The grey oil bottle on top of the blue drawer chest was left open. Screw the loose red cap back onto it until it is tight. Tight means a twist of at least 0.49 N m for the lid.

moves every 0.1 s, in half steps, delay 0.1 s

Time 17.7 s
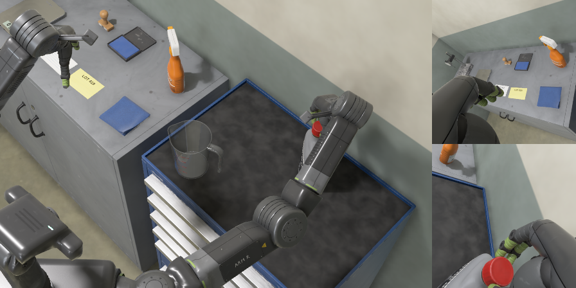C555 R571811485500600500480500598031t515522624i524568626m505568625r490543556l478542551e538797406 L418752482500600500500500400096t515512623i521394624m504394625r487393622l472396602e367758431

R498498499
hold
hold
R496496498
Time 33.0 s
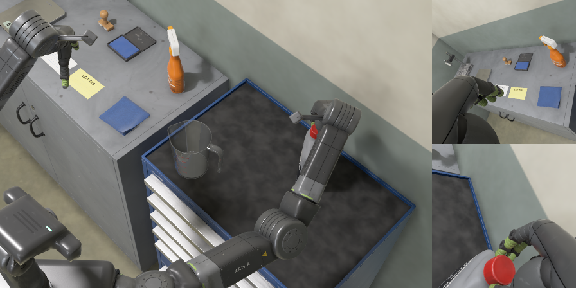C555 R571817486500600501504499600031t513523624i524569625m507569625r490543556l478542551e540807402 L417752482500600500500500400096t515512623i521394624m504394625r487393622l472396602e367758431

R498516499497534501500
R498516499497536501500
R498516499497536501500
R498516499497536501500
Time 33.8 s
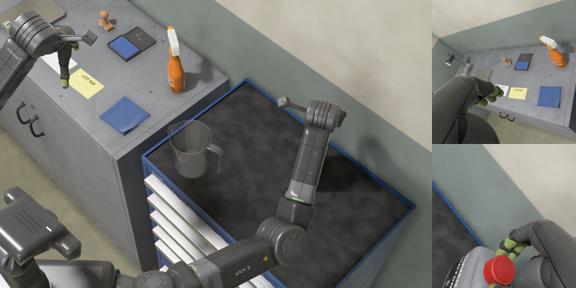C555 R571817485500600501548499588031t513523624i524569625m507569625r490543556l478542551e541810400 L417752482500600500500500400096t515512623i521394624m504394625r487393622l472396602e367758431

R498516499497540501500t507540483
R498516499497540501500
R497516501497540501500
R497518501497540501500
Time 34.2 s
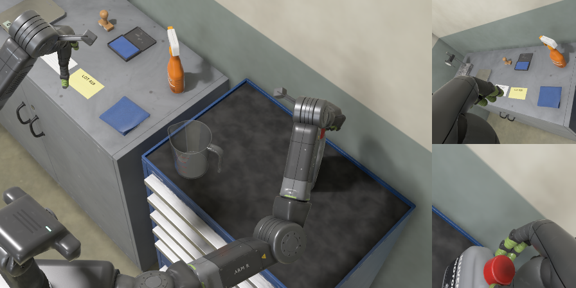C555 R571817485500600501569499572031t514523624i524569625m507569625r490543556l478542551e539810403 L417752482500600500500500400096t515512623i521394624m504394625r487393622l472396602e368758431

R497516501497540501500
R497516501497540501500
R497516501497540501500
R498518499498540499500
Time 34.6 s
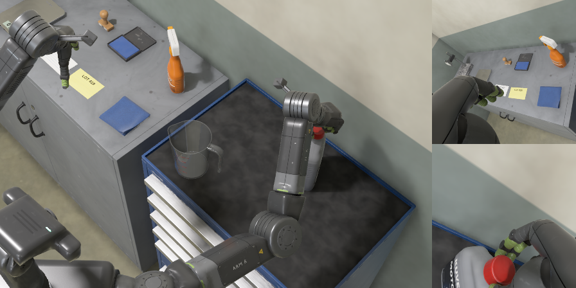C555 R571817485500600501585500552031t514523624i524569625m507568625r490543556l478542551e537810407 L417752482500600500500500400096t515512623i521394624m504394625r487393622l472396602e368758431

R497516501496538498500
R497516501496538500500
R497516501497538501500
R497516501497538501500
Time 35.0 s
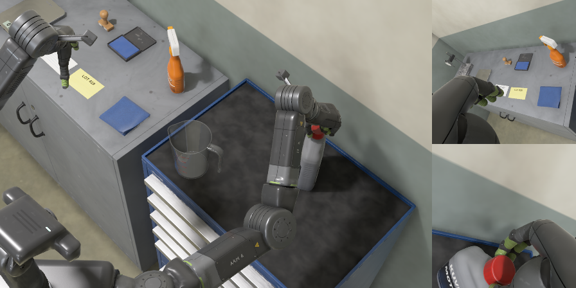C555 R571817485500600501595500530031t514523624i524569625m507568625r490543556l478542551e533808411 L417752482500600500500500400096t515512623i521394624m504394625r487393622l472396602e368758431

R497516501497536501500
R499516502497536501500
R497516501497534501500
R497516501497534501500
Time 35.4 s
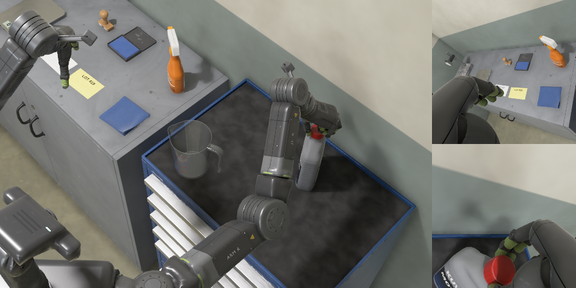C555 R571817485500600501600500507031t514523624i524569625m507568625r490543556l478542551e529806416 L417752481500600500500500400096t515512623i521394624m504394625r487393622l472396602e368758431

R498516499497532501500
R500516500497530501500
R500516500497530501500
R499516502498528499500
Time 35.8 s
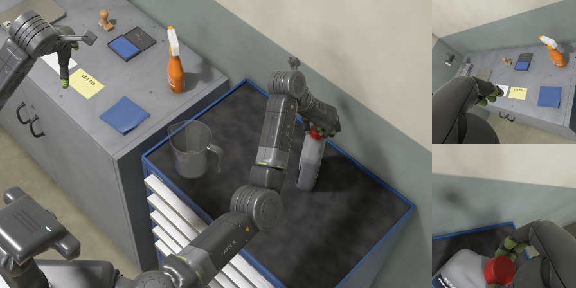C555 R571817485500600501599500487031t514523624i524569625m507568625r490543556l478542551e525802420 L417752482500600500500500400096t515512623i521394624m504394625r487393622l472396602e368758431

R497514501498522499500
Rt508541483m499482493
R500514500499506502500
R500516500499502502500
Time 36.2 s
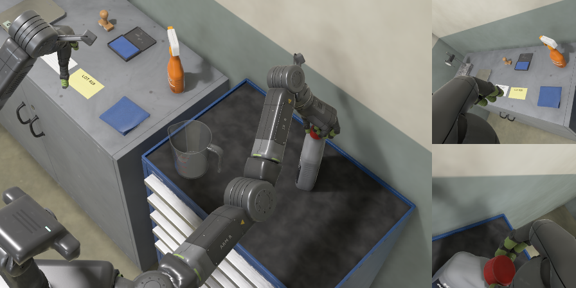C555 R571817485501600500597499476031t514523624i524569625m507568625r490543556l478542551e523800422 L417752482500600500500500400096t515512623i521394624m504394625r487393622l472396602e368758431

hold
R500500500500500500500t506532489i498483495m499486495
R500502500t502511498i499494499m500495499
R500506500497500501500t500499500i500501500m500501500
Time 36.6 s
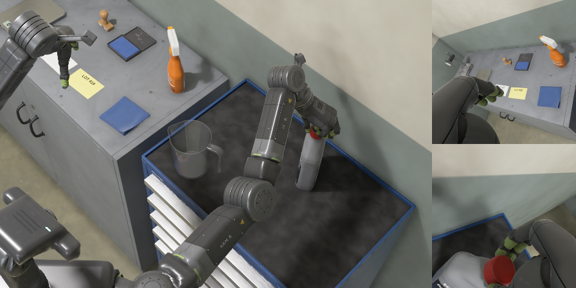C555 R571817485500600501597500475031t515522624i524569626m506568625r490543556l478542551e523800422 L417752482500600500500500400096t515512623i521394624m504394625r487393622l472396602e368758431

R498504499t499499500i500501500
R496500498t500499500i500502500m500502500
Rt500499500i500502500m500502500
Rt500495500i500506500m500506500r500499501l500499501
